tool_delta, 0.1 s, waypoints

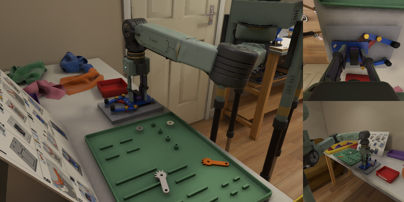R -52 384 800, 0 100 -1, -86 0 -51, 36. Camera 436, 0 45 89, 100 -1 0

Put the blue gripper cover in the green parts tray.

R500500502500500499482
